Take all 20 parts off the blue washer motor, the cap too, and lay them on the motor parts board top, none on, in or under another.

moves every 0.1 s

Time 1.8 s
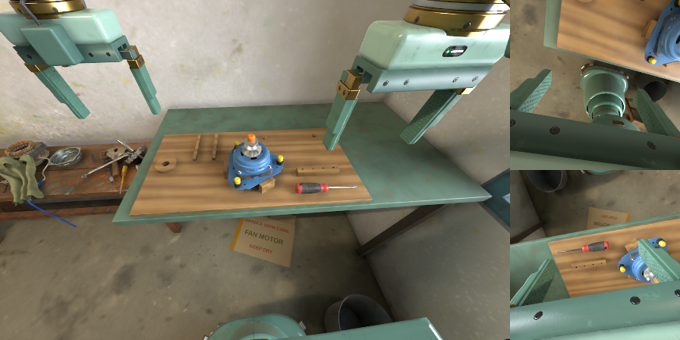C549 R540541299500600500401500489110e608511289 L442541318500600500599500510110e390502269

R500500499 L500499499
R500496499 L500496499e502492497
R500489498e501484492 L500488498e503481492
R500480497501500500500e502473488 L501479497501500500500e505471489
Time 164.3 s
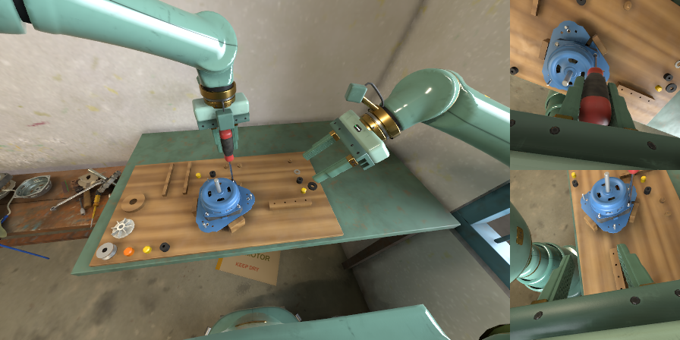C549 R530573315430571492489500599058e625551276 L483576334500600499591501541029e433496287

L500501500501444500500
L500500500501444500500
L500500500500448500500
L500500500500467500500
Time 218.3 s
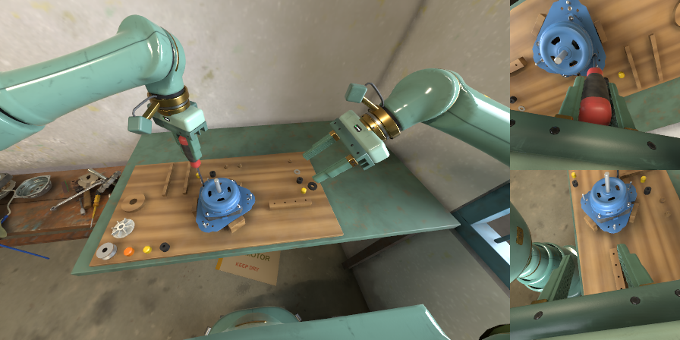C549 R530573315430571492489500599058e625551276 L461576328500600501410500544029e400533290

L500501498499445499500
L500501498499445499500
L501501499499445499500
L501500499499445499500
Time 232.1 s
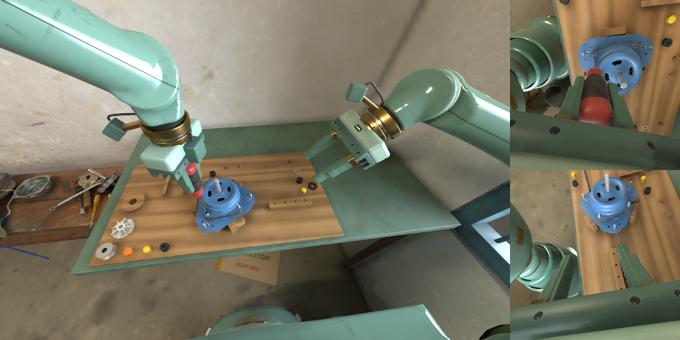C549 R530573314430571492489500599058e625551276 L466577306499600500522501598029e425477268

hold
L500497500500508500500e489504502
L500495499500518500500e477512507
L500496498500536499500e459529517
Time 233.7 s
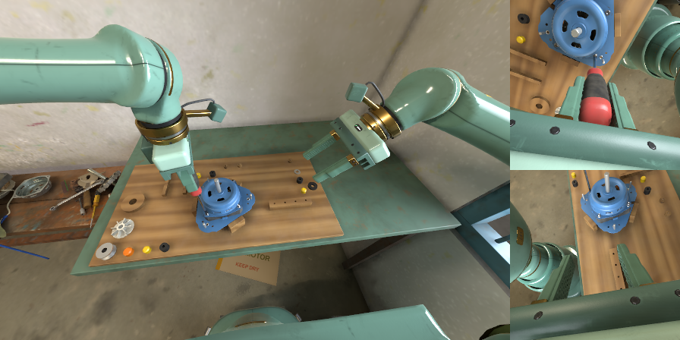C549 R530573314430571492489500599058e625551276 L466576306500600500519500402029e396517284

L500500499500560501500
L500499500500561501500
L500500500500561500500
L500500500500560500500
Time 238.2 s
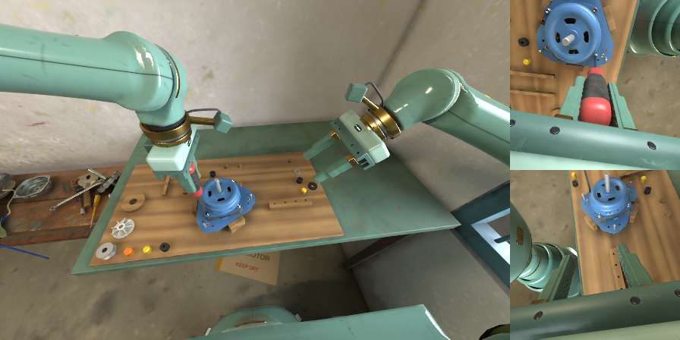C549 R530573315430571492489500599058e625551276 L466577306499600500511500401029e400506282

L501501500501444499500
L501500500501444499500
L500500500501444499500
L500501500500443499500
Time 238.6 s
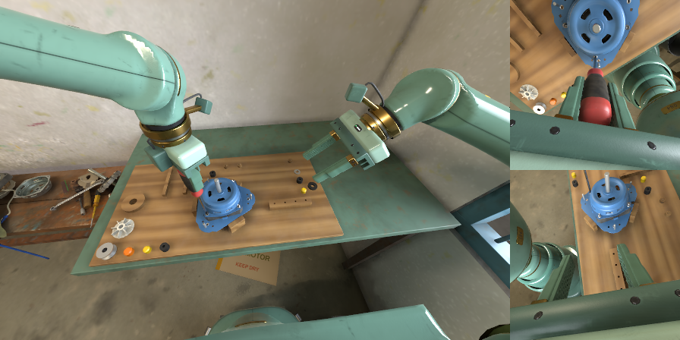C549 R530573315430571492489500599058e625551276 L466577306499600500574500433029e404497278

L501501500500444499500
L501501500500444500500
L501500500500444500500
L500500500500444500500
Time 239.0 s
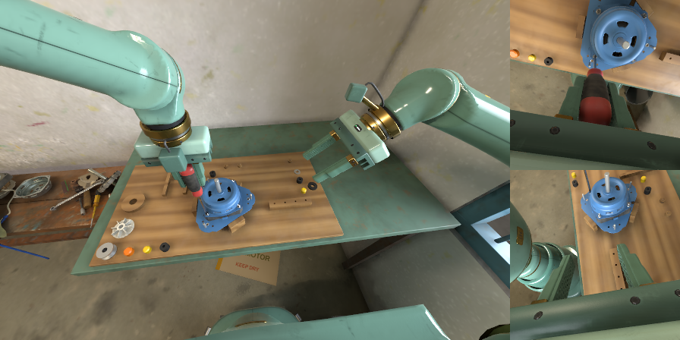C549 R530573315430571492489500599058e625551276 L466577306499600499598501521029e411488274

L500501499501444499500
L501501499501444500500
L501501500500444500500
L501500500500448500500
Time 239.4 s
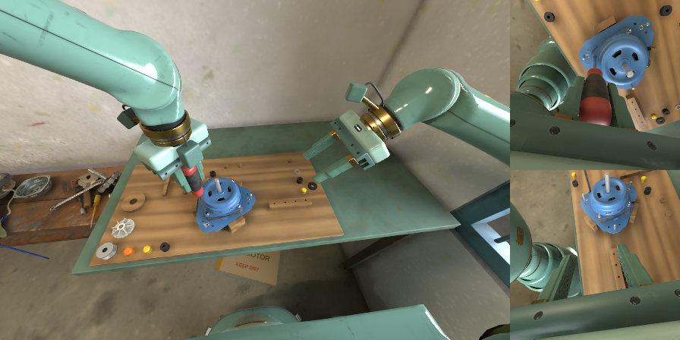C549 R530573315430571492489500599058e625551276 L466577306500600500558501582029e420480270

L500500500501467500500
hold
hold
hold
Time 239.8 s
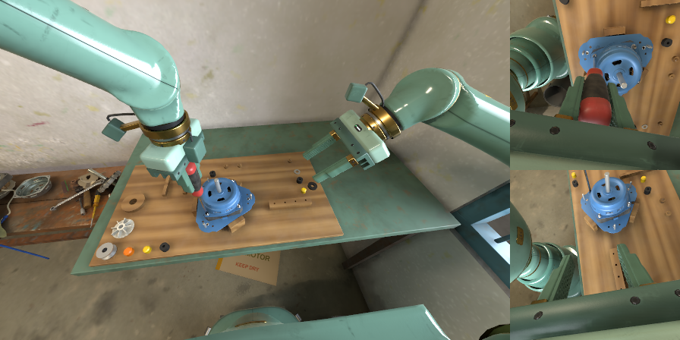C549 R530573314430571492489500599058e625551276 L466577306500600500522500598029e424477268

L500497500500507500500e490504502
L500495500500517500500e478512507
L500496499500535500500e460529517
L500499499500551500500e453543524
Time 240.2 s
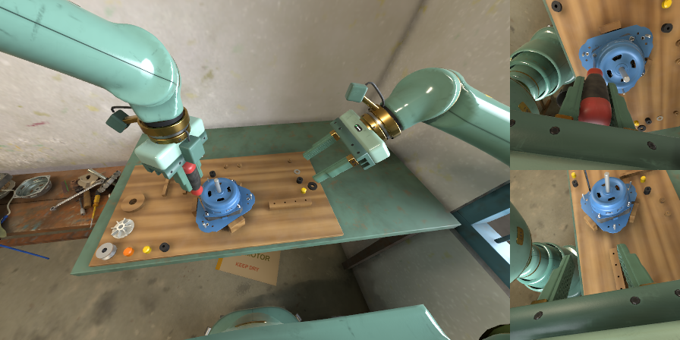C549 R530573314430571492489500599058e625551276 L466576306500600499539501592029e415483271

L499500500500558500500
L500500500500559500500
L501500499500560500500
L500500499500560500500
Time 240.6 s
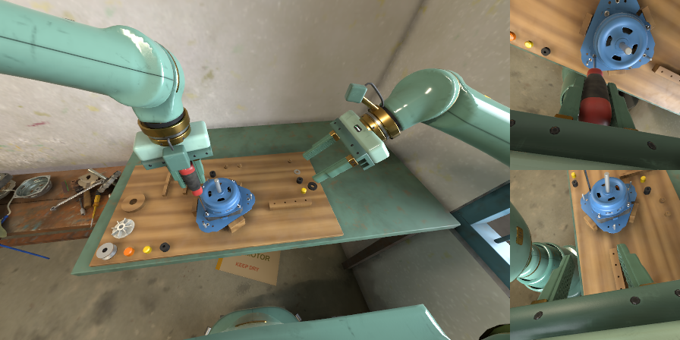C549 R530573315430571492489500599058e625551276 L466576306500600500595500530029e403497278

L499500499500561500500
L500500499500560500500
L500500498500560501500
L500500499500560501500
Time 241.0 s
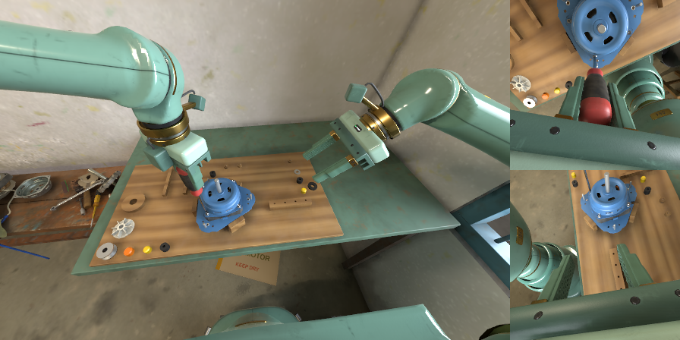C549 R530573315430571492489500599058e625551276 L466576306500600500576500435029e399508281

L500499499500560501500
L499500499500560500500
L499500499500560500500
L500500500500560500500
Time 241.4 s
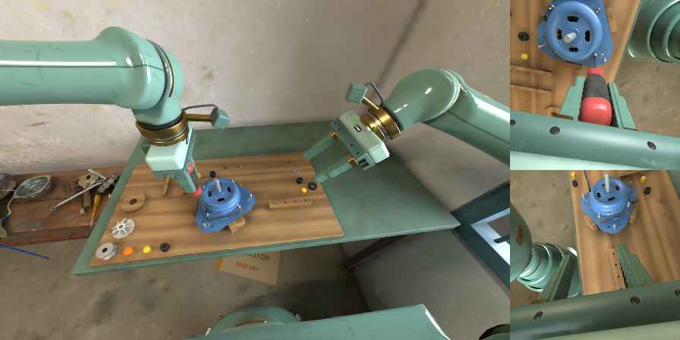C549 R530573315430571492489500599058e625551276 L466576306500600500508500400029e396518284

L500500500500560501500
L500500500500560501500
L500500500500560500500
L500500500500560500500
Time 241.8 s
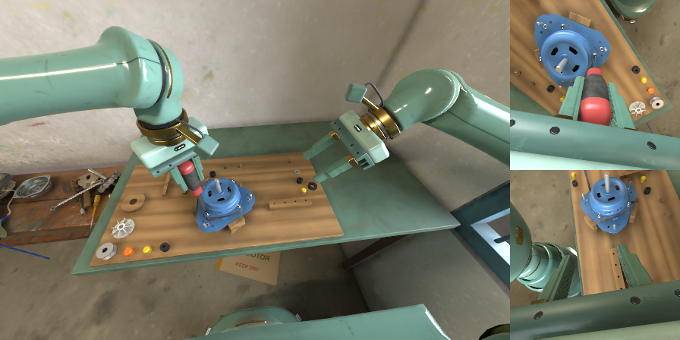C549 R530573315430571492489500599058e625551276 L466576306500600500420500440029e396527286

L500500500500560500500
L500499500500561501500
L500499500500560501500
L501500500500560500500
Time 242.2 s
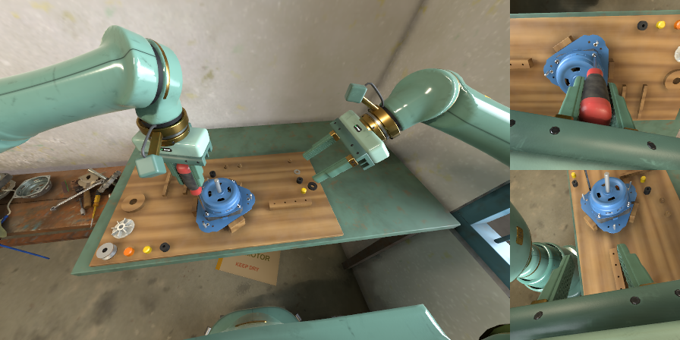C549 R530573315430571492489500599058e625551276 L466576306500600500403500525029e397536288

L501500499500560500500
L501500499500561500500e505512503
L501500499500561501500e503503502
L501499500500560501500e501501501
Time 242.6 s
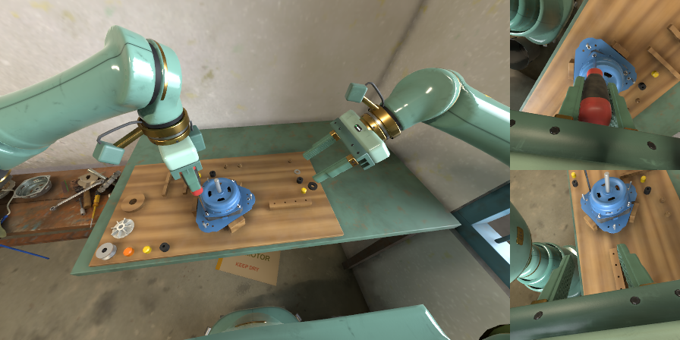C549 R530573314430571492489500599058e625551276 L467576306500600500460500592029e399541289

L501499500499559500500e502502501
L500500499499556500500
L500500499500536500500
hold
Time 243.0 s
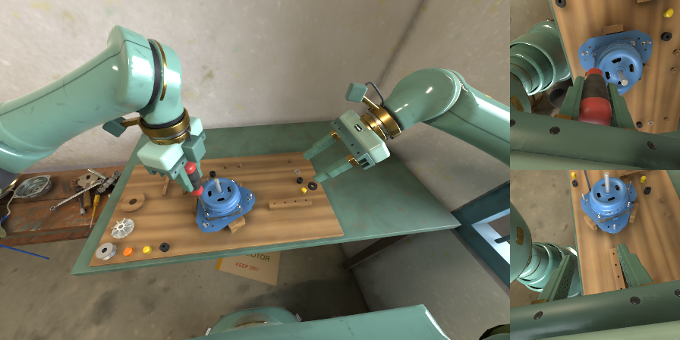C549 R530573314430571492489500599058e625551276 L467576306500600500532500595029e400544289

L500499499500502500500
hold
hold
hold
L500500499
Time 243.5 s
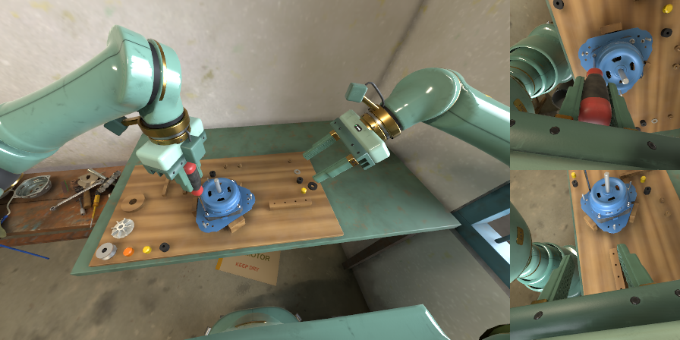C549 R530573314430571492489500599058e625551276 L467576306500600500534500594029e400544290

L501502499
L501505499
L500507500500499500500
L500504500500493500500
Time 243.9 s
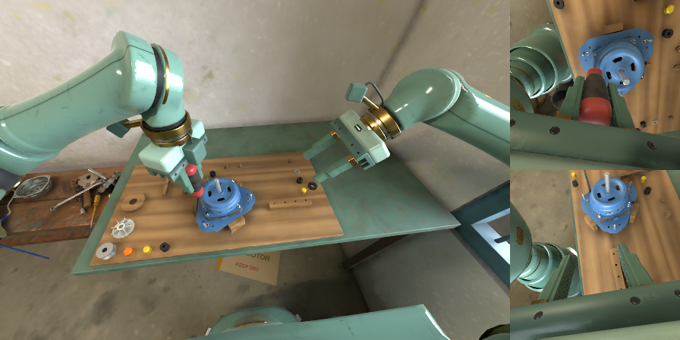C549 R530573315430571492489500599058e625551276 L467577306500600500533500594029e400545290

L500502500500484500500
L500502500500468500500
L500501500500452499500
L499501499501445499500
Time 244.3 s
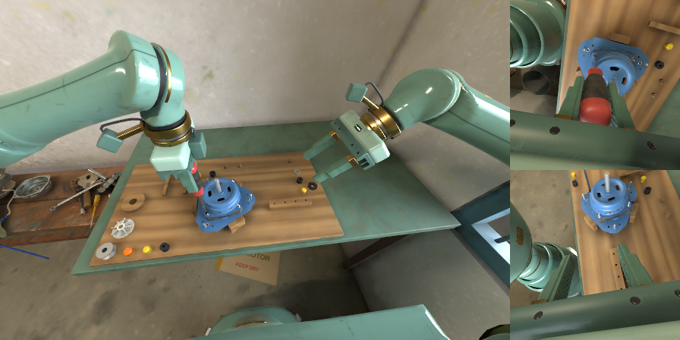C549 R530573314430571492489500599058e625551276 L467577306500600500479500598029e398540289

L499501499500444500500
L499501499500443500500
L500501499499443500500
L500501499499443500500
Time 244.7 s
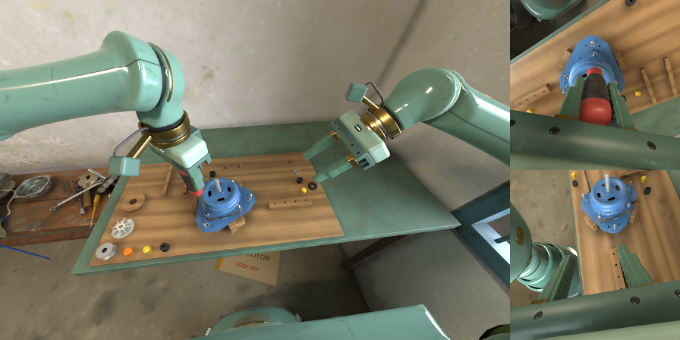C549 R530573314430571492489500599058e625551276 L467577306501600501413500550029e396530287

L500501499499444500500
L500501499499443500500
L500501498499444499500
L501500498499444499500
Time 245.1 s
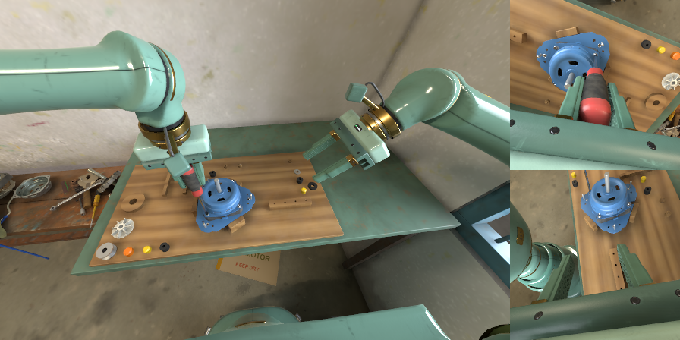C549 R530573314430571492489500599058e625551276 L466577306500600501402500479029e396521285

L501501499499443499500
L501501499499444499500
L501500499499444499500
L501500499499444499500
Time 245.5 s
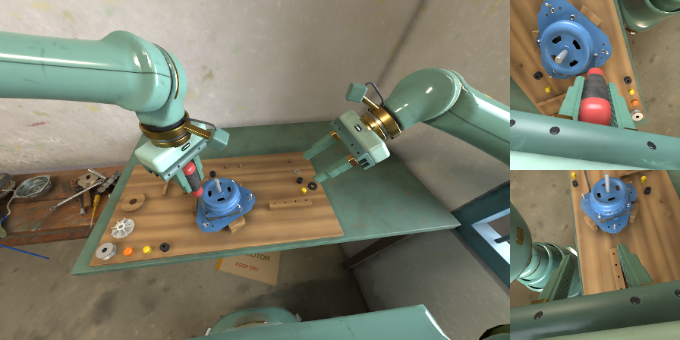C549 R530573314430571492489500599058e625551276 L466577306499600500459500409029e398511283

L501500499500444499500
L501501499500443499500
L501501500500444499500
L500501500500444499500
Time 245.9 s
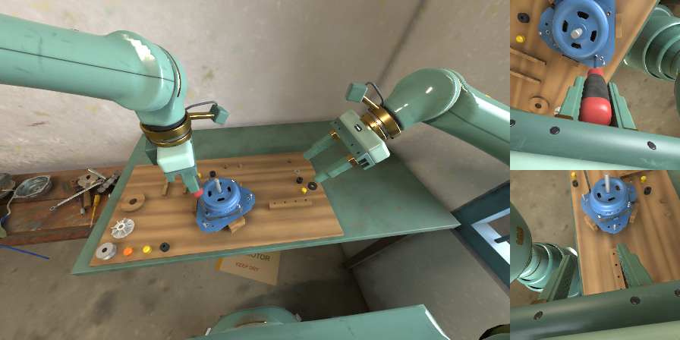C549 R530573314430571492489500599058e625551276 L467577306499600500541500409029e402502280

L500501500500444499500
L500500500500444499500
L501501500500444499500
L501501499500444500500
